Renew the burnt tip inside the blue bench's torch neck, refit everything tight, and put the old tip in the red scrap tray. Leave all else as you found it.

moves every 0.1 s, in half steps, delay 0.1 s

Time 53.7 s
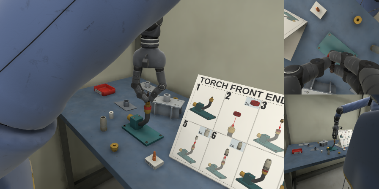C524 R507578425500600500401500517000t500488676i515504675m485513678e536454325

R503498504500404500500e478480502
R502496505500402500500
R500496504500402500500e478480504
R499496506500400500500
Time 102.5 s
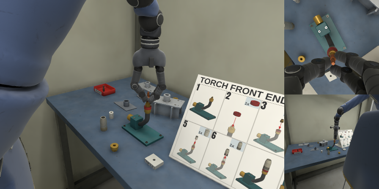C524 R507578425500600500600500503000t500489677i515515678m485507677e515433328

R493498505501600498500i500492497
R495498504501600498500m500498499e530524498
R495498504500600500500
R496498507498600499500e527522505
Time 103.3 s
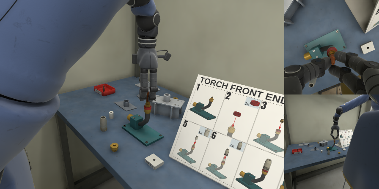C524 R505579428500600500501500400000t500489676i515514678m485505675e529444329

R503498504500598500500
R503498504498598499500e524524506
R503498504498600499500
R502498501499600497500e525524504
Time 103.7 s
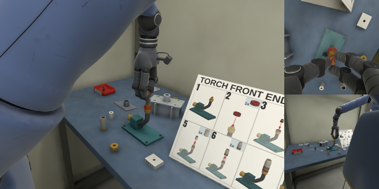C524 R506579429500600500440500420000t500489676i515514678m485505675e533448330

R503498499501600498500
R503498499501600498500e524526501
R503498499498598499500
R501498498498600499500e521524502
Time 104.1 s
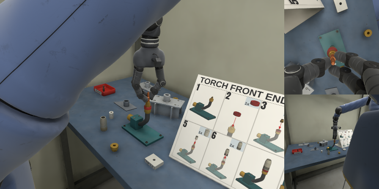C524 R507579429500600500402500482000t500489676i515515678m485505675e538453330

R500498496500598500500
R500498496500598500500e522524498
R500498496498600499500
R498498495499600497500e519524499
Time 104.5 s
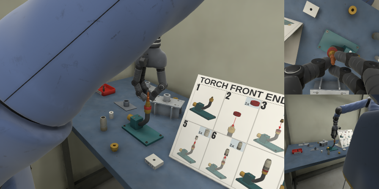C524 R509579429500600500415500553000t500489676i515515678m485505675e543458329

R497498496501598498500
R496498495500596500500e520524497
R496498495500596500500
R493498496500596500500e516522499
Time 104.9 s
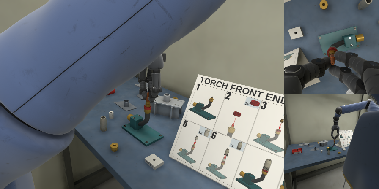C524 R509579427500600500472500596000t500489676i515514678m485505675e546463328

R493498496500594500500t500508497i500494498e515520497
R494498499500576500500t500503499i500497499
R494498499501550498500t500499500i500501500m500501500
R495498502498526499500t500498500i500502500m500502500
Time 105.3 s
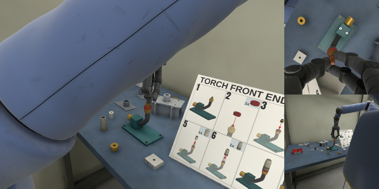C524 R509579426500600500538500593000t500489677i515514678m485504675e549467328

R495498502498510499500t500497499i500503500m500504500
Rt500497500i500504500m500505501
Rt500494499i500504500m500508501
R497498501t500494500i500501500m500508502
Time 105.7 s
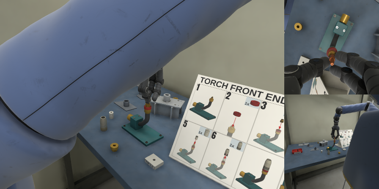C524 R509579426500600499549500587005t500485677i515517678m485508675e550467329

R497498501500498500500t500496500m500507502
R498498504500468500500t500499500m500505502
R500498504500428500500e492488498
R499498506500408500500
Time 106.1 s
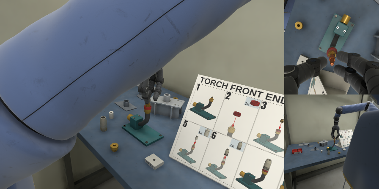C524 R509579426500600499540500592015t500480677i515518678m485516678e550467329

R497498505499402502500m500501500e487482500
R496498507499400502500m500501500
R496498507500402500500e486482501
R494498506500402500500e483480502
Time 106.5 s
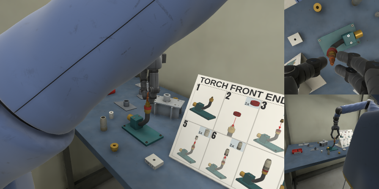C524 R509579428500600499470501596016t500480676i515518678m485517678e546463329

R493498505500404500500e483480502
R493498505499404502500e485482503
R494496503499402502500e483480502
R492498503500402500500
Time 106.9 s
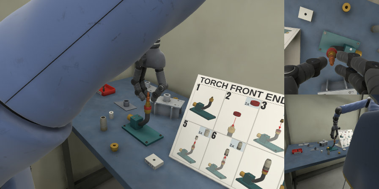C524 R508579429500600499414501551016t500480676i515518678m485518678e542458330

R490498502500404500500e484482501
R490498502499402502500e479478500
R491496500499400502500e480478499
R492498498500398500500e481478497
